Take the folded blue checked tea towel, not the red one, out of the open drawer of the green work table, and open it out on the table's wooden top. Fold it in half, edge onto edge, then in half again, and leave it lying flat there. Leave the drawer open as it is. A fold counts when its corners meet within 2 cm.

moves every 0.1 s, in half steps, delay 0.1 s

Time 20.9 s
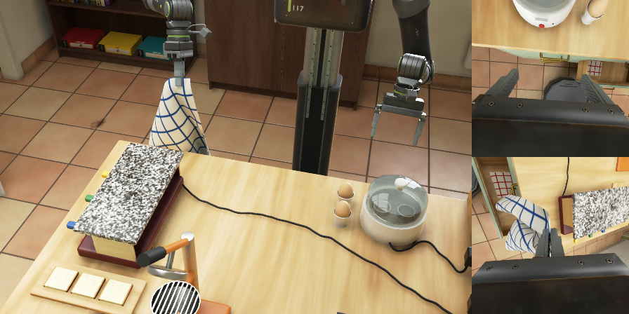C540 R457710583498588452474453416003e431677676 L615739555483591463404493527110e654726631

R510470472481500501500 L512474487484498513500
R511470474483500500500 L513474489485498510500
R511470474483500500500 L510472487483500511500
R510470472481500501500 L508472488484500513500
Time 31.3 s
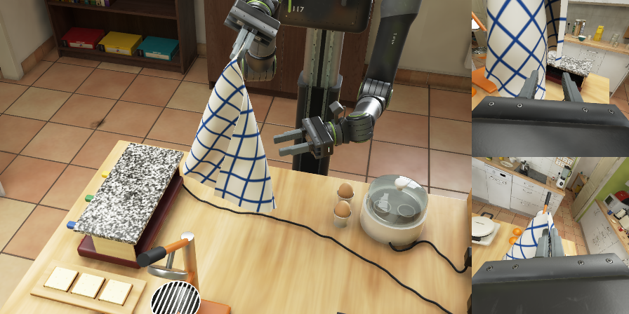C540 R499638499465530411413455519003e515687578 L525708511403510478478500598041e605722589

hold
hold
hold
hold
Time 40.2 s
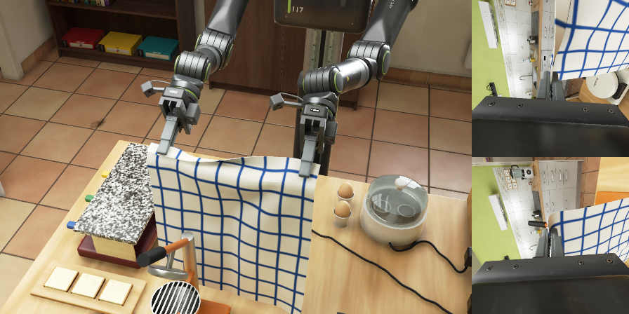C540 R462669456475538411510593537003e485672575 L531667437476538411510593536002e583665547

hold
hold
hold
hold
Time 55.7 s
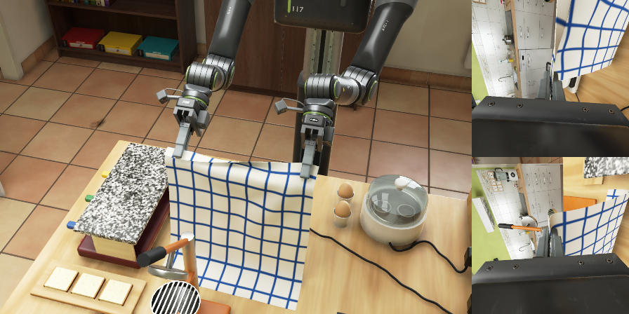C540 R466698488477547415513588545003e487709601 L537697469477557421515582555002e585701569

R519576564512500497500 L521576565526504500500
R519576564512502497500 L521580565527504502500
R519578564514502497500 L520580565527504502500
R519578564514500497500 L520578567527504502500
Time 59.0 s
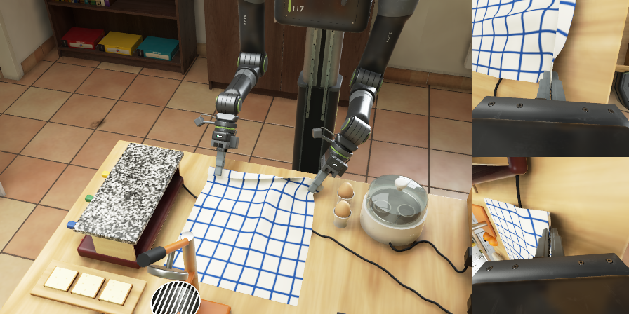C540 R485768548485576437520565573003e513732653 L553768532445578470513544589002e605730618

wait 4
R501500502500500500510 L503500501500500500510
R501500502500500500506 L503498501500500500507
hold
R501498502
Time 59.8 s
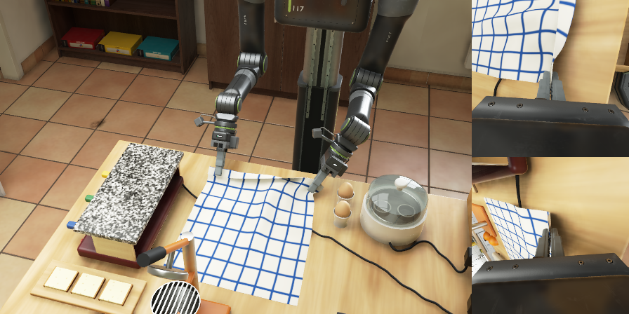C540 R485768548485576436520565573003e513732653 L553768532445578470513544589002e604730618

hold
hold
R501498502500500500507 L501500502500500500507
hold
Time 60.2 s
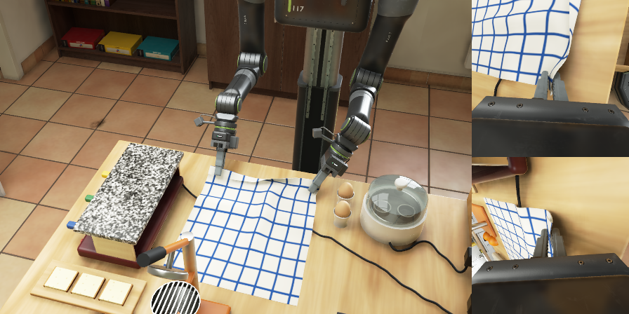C540 R485768548485576437520565573007e513732653 L553768532445578470513544589008e605730618

hold
hold
hold
L501498502
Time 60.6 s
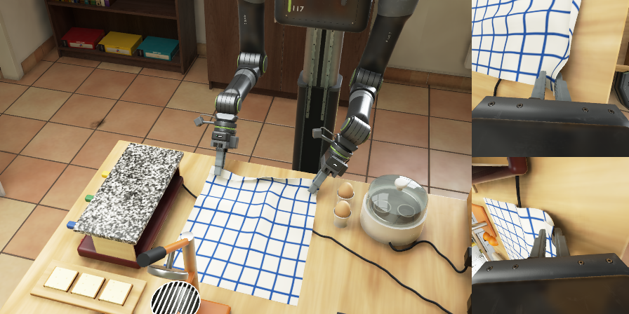C540 R485768548485576437520565573014e513732653 L553769532445578470513544589015e605730618

R503498501500500500508 L501498502500500500507
hold
hold
hold
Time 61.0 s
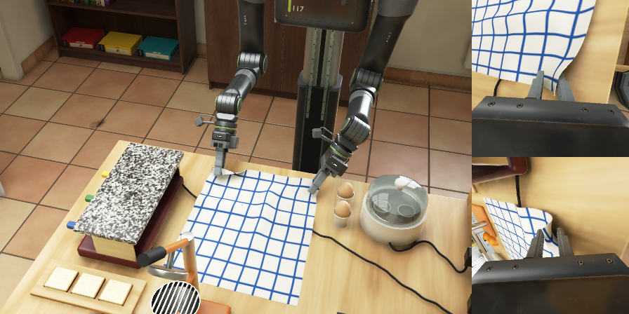C540 R485768548485576437520565573022e513732653 L553769532445578470513543589022e604730618

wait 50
R500500500501502502500 L499498498
R498500501501502504500 L497498497
R500498500501502504500
R501498502
L501500502
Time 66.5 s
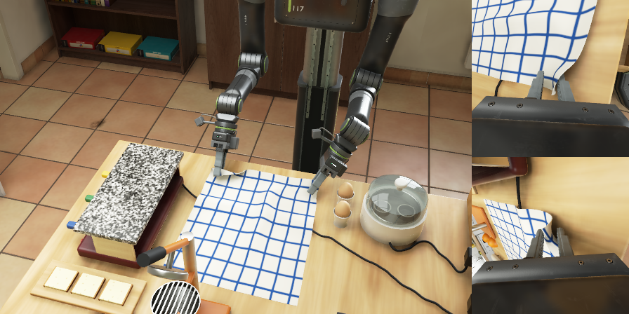C540 R484768548483576438520565574022e514732652 L552768531445578470513544589022e604729618

hold
L503498503499500503500
R499500509 L509496505501500508500
R498500518 L515494511503500512500
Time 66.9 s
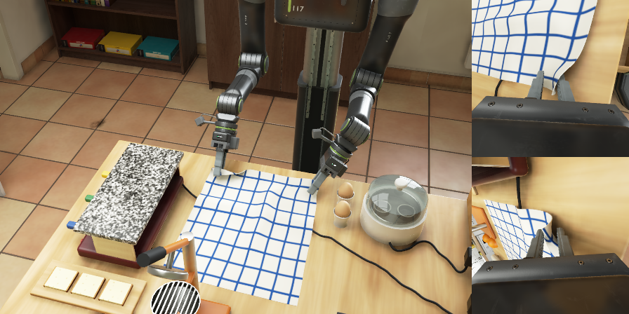C540 R484768549483576438520565574022e514732653 L553768531443577470512544589022e606730618

R503492529 L520486524503500514500
R509482539499498498500 L519476538503500514500
R513468549 L517462547503500514500
R514454551502500499500 L514450546504502511500
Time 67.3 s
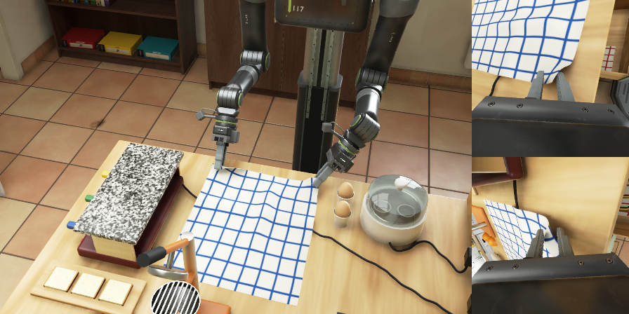C540 R486764556484576437520565574022e517732660 L557763538436571472508542590022e610731625

R511442539507500497500 L511440532509504505500
R505432517516500496500 L504434511512504497500
R496426491526500494500 L495428487515506488500
R488424470531500492500 L489426468516508481500
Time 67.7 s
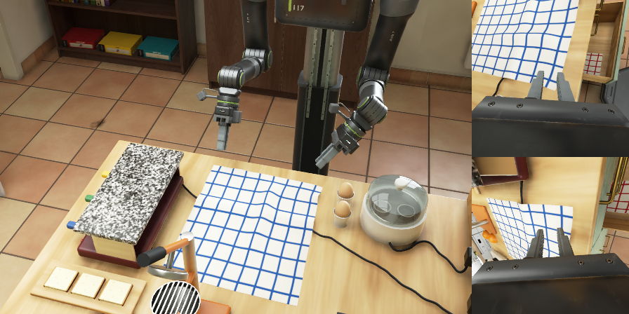C540 R487750561486583446522555580022e515732655 L558749542436574480511535593022e610731620

R486428458531500492500 L487430456516508476500
R483434453531502492500 L484436448515506473500
R481446441529502493500 L482448438510504472500
R478458429524500495500 L478462429509502475500
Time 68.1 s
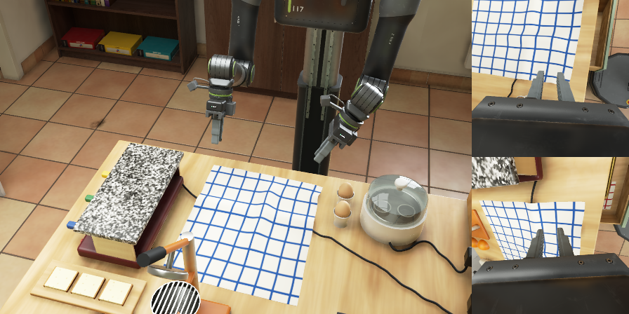C540 R483737550491594467525534591022e498726628 L554736530451587491521522595022e603724595

R479468420517500495500 L475472420510502477500
R477474415514500497500 L474476413509502479500
R478476412514500497500 L475476411508502482500
R479476414519500494500 L476476413508502482500
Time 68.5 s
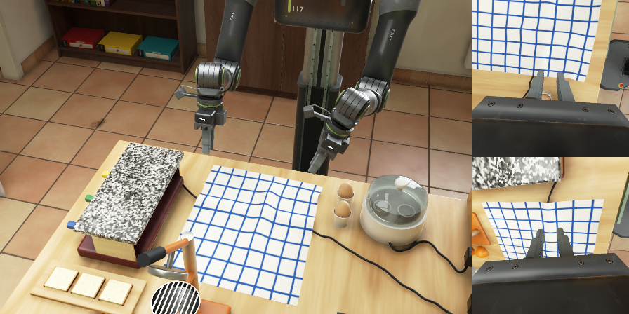C540 R478731531494598480526521594022e488713605 L548731510466594499525510596022e597709571

R480478424523500493500 L476478423509500484500
R482480432525500492500 L479480431507500484500
R486482449519500494500 L485482446504500490500
R490484465510500498500 L490486463501500493500
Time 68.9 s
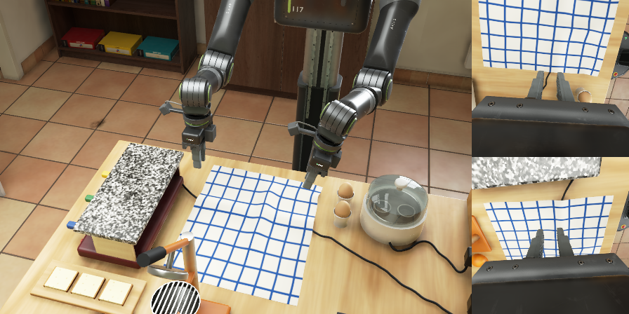C540 R473727515500600498527502596022e484693586 L543727494478597506526501597022e591689555

R498492484504500499500 L496492484
R501494497
hold
L503500503
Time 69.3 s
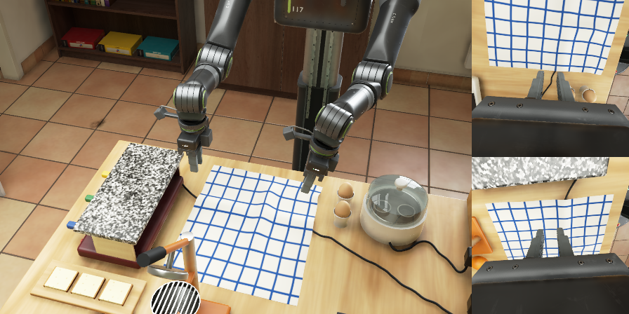C540 R473726512500600500527500596022e484689583 L542726492479598505526500597022e590685553

hold
hold
R503504503 L501502504
R503512503e501506493 L502512506e497502493
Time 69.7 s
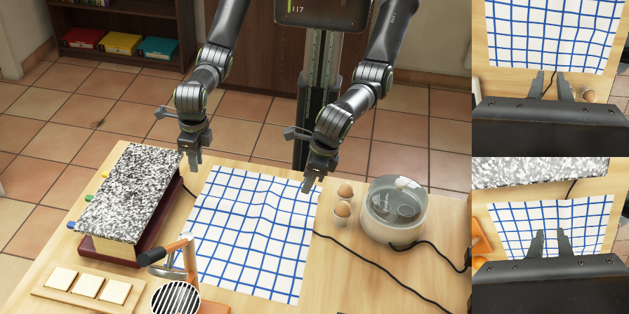C540 R473727512500600500527500596022e484689583 L542726491479598505526501597022e590685553

R502524506e501520493 L502526506e497516493
R501536504e501528493 L504538505e497524493
R501546502e502530495 L503544503e498526494
R501546504e502532495 L503546503e498526494
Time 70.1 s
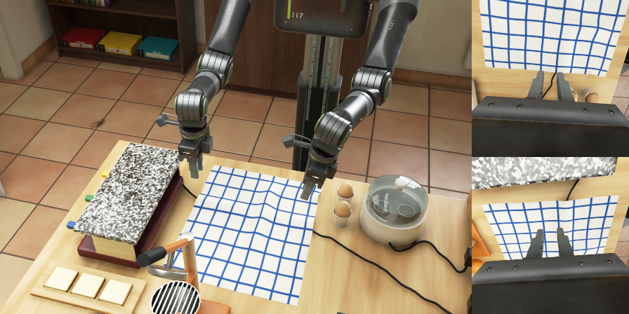C540 R473735512500600500527500596022e484696584 L542735492479598505526500597022e590692553

R501536504e501530493 L501536504e495524493
R503532503e501528493 L502532506e497526493
R503534503e501528493 L502534506e497526493
R501534504e501528493 L502536506e497524493
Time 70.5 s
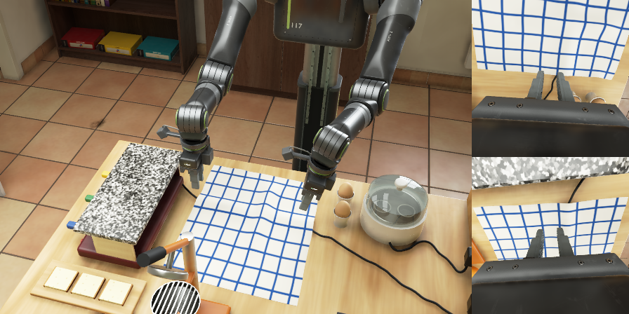C540 R473744512500600500527500596022e484705584 L542743492479598505526500597022e590701553

R501532504e501528493 L501532504e497524493
R501534504e501530493 L503534503e497524493
R501538504e501530493 L503538503e497526493
R501538504e501530493 L503538503e497526493
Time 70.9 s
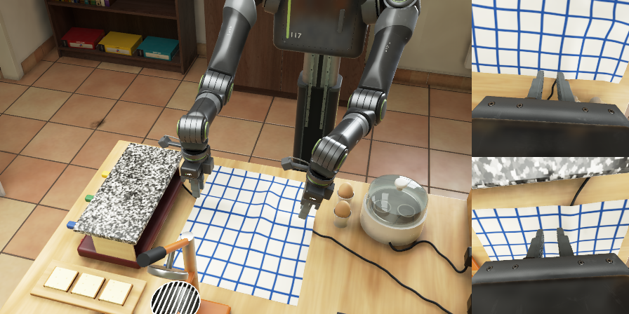C540 R472752512500600500527500596022e484713584 L542752492479598505526500597022e590709553

R503536503e501530493 L501536504e497526493
R503534503e501530493 L501534504e497526493
R503536503e501530493 L502536506e498528494
R501534504e501528493 L504534505e498526494
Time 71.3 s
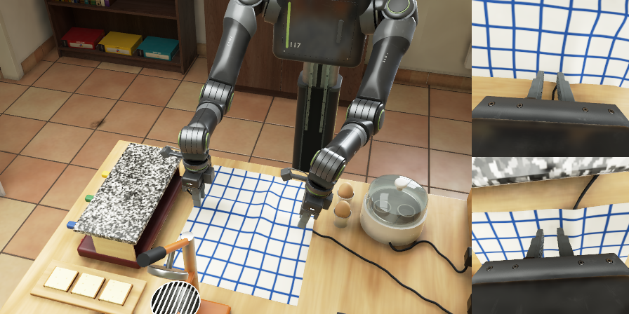C540 R473761512500600500527500596022e485722584 L542760492479598505526500597022e590717553

R501532504e500526494 L503532503e497524493
R501528504e499526492 L503528503e497522493
R501520502e499524492 L501520504e497522493
R501508502 L501508504
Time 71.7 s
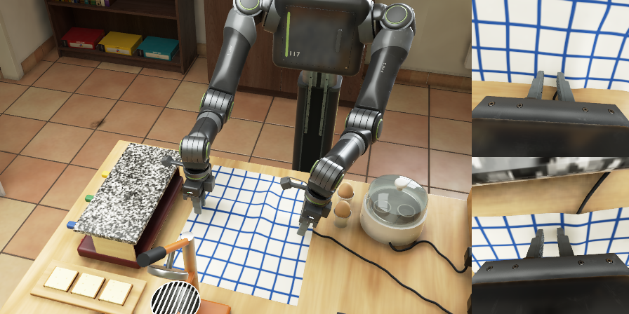C540 R473768512500600500527500596022e484729583 L542767492479598505526500597022e590725553

hold
hold
hold
hold
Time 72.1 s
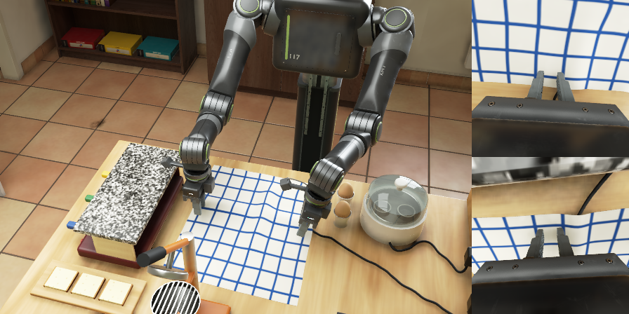C540 R473768512500600500527500596022e484730583 L542767492479598505526501597022e590725553

R502510499 L493512505501502497500
R501518497501498502500 L485520506
R502514499 L490514506
hold
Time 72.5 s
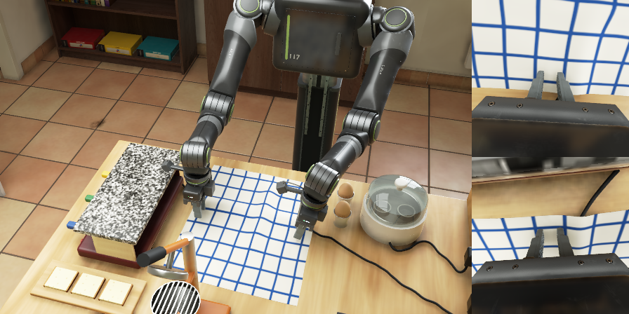C540 R472771511500600501526500597022e485729583 L540770492481598506527499596022e588724553

L502498506
hold
L501498504
hold
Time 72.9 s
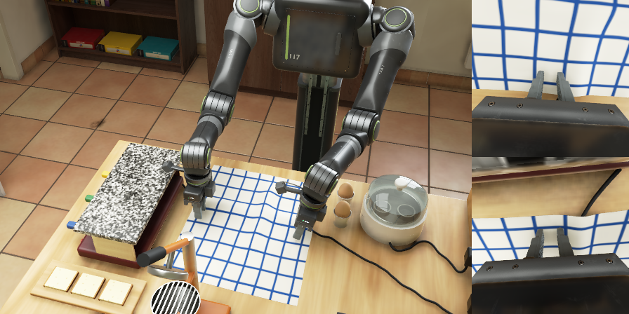C540 R473771512500600500526500597022e485729583 L540770492480598506527500596022e588724553

R501500502 L501500504
R501504502 L503504503
R501506504 L503506503
R501506504 L501506504
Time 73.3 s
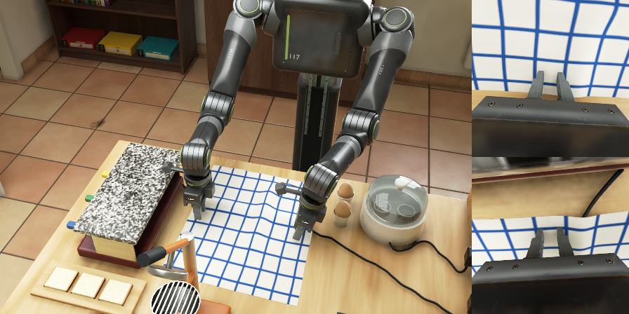C540 R472772511500600501526500597022e485730583 L540771492480598506527500596022e588724553

R503506503 L502506506
R503508503 L502508506
R501508504 L504510505
R501498504 L504498505
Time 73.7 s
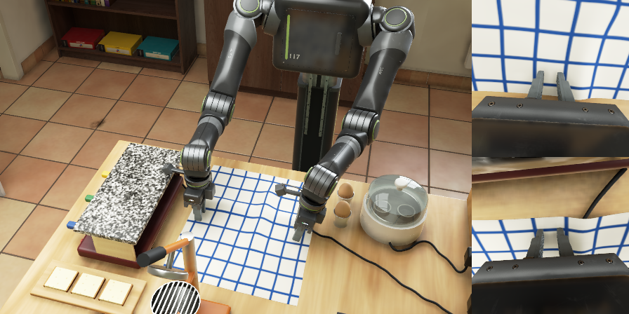C540 R472773511499600500526500597022e485730583 L540772492480598505527500596022e588724553

hold
hold
hold
L501498504
hold
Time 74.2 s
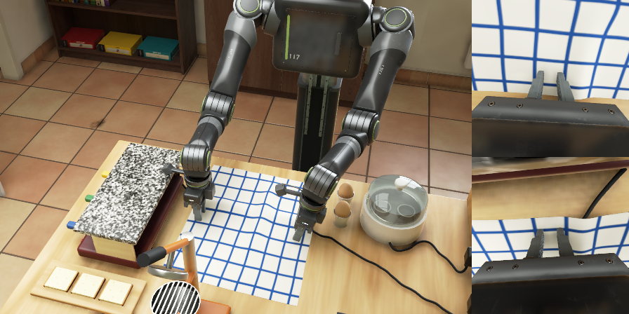C540 R472773511500600500526500597022e485730583 L540772492480598506527500596022e588724553

hold
R501500504 L502500506
hold
hold
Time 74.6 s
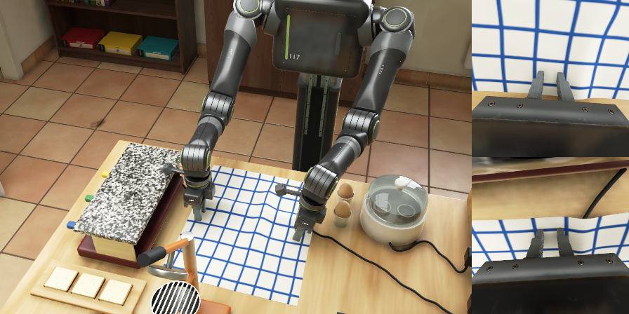C540 R472773511500600500526500597022e485730583 L540772492480598506527500596022e588724553

L503502503
hold
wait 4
R501502497 L502502499
R499500492 L500502494
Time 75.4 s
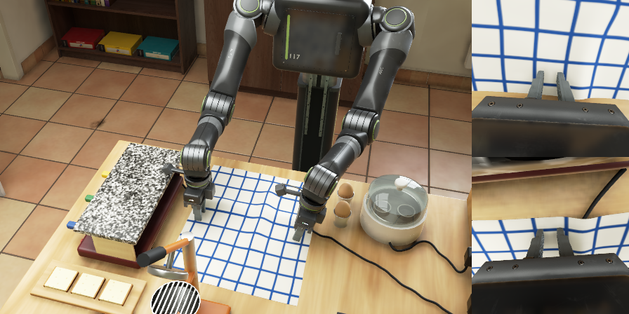C540 R472773511500600500526500597022e485729583 L540772492480598506527500596022e588724552

R497500486 L497502486
R495502483 L497502482
R497502482 L498502484
R498502484 L499502486
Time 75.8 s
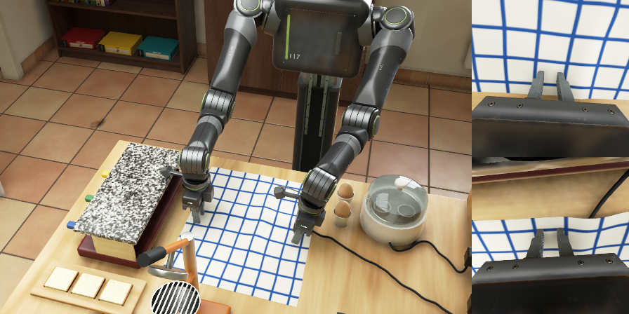C540 R471773508500600501526500597022e485723579 L539772489480598506527499596022e585715549

R497502488 L500502489
hold
L506502504
hold
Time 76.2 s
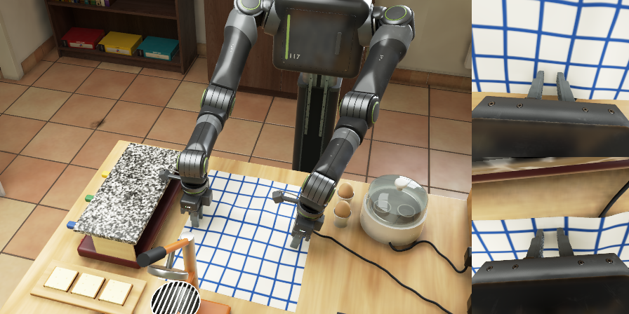C540 R471773505500600500526500597022e486720577 L538772486480598506527500596022e583705547

hold
R501492502 L507492508
R501484502497502499540 L510484509498498501540
R503484503497502499540 L508486510499498503540
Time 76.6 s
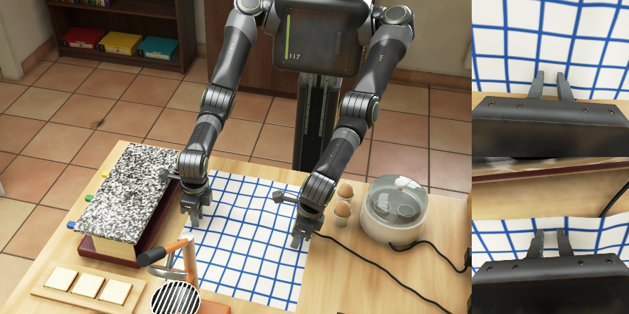C540 R470772505500600500526500596022e485720578 L538771486480598506527500596022e585711548

R505490507500500500540 L506490510501500502540
R503494507500500500540 L506492509500500500540
R502498506500500500540 L506496509500500500540
R502498506500500500529 L504498509500500500535
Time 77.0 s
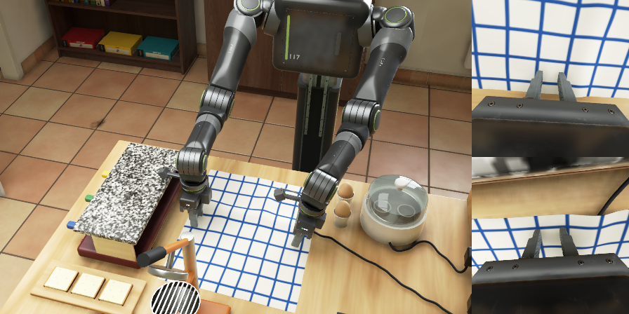C540 R471770505500600500527500596047e485721578 L539770486480598506526500596040e585712548

hold
hold
hold
hold
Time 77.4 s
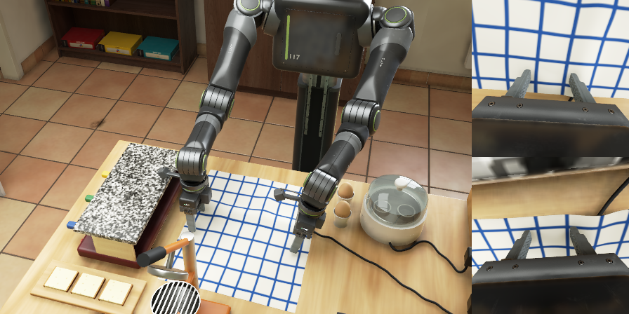C540 R471770505500600500527500596068e485721578 L538770486480598506526500596068e585712548

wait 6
R502496506
hold
R502498506
hold
R504500505 L506500509
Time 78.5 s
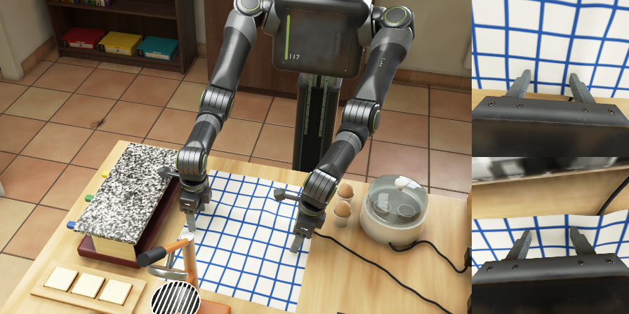C540 R471770505500600500527500596068e485721578 L538770486480598506526500596068e585712548

R506506509 L506504509
R504506509 L504508509
R503502507 L501508508
R502500506 L503506507
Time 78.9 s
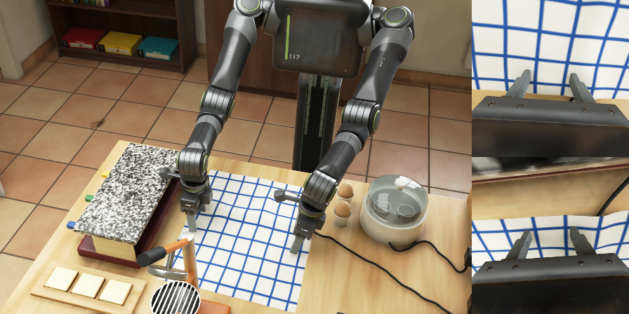C540 R471772506500600500527500596068e485723579 L538772486480598506526500596068e585711548

L504504509
R501502504
R503502501
R503500501500500500486 L504506511500500500490
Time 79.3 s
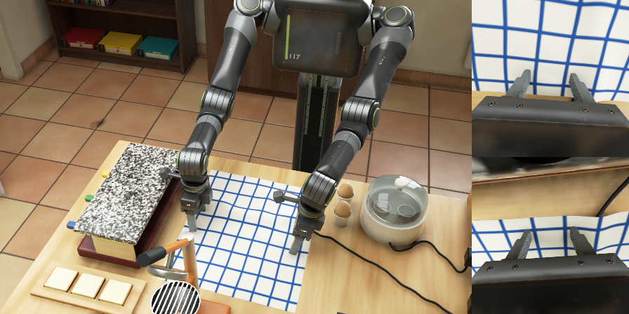C540 R471772506500600500527500596069e485722579 L538772486480598505526500596068e585710548

R501500504 L506506510500500500490
L506504510500500500490
R501502504
L504506509500500500490
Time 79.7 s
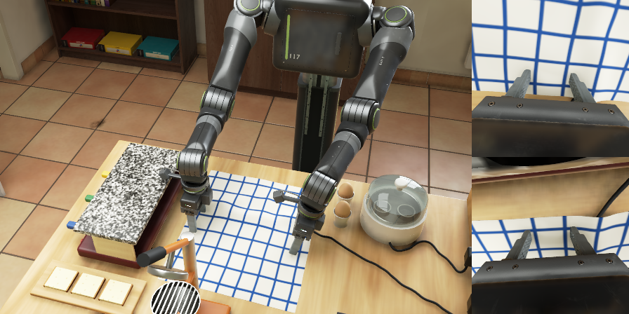C540 R471773506500600500527500596055e485722579 L538772486480598505526500596059e585712548

hold
hold
R501504504
L506504509
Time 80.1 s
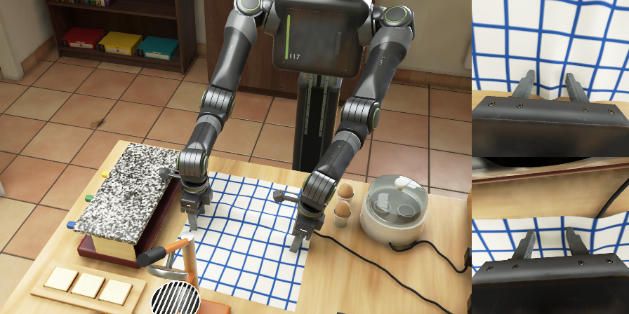C540 R471773506500600500527500596055e485722579 L538772486480598505526500596054e585711548

hold
R501504504500500500490 L506506509501500502490
R501502504500500500490 L506506509500500500490
R501502504500500500490 L505506507500500500496
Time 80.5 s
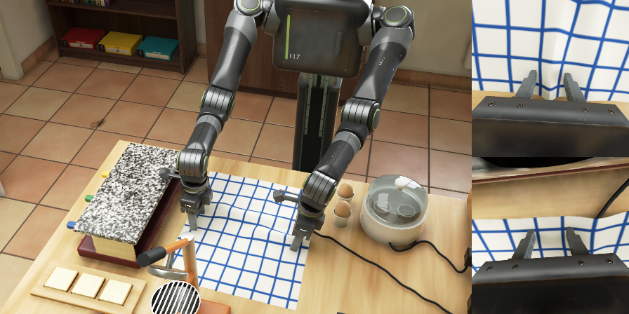C540 R471773506500600500527500596055e485722579 L538772486479598505526500596045e585712548

R501504504
hold
R501504504500500500494 L505504507
hold
